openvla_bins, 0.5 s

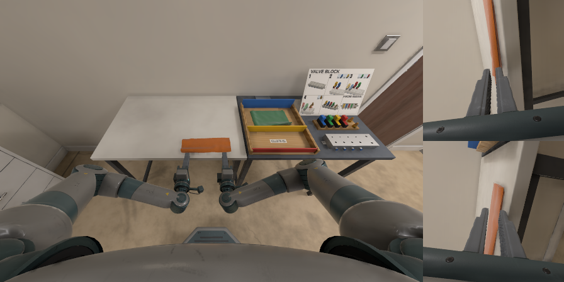R 71 85 780, 0 -65 76, 0 76 65, 19. L -134 86 779, -1 -65 76, 0 76 65, 9. Base. Head 0 52. Camera 688, 0 -61 -79

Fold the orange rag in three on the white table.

132 116 123 90 128 128 13 127 115 125 90 128 128 13 128 128 128 128 128
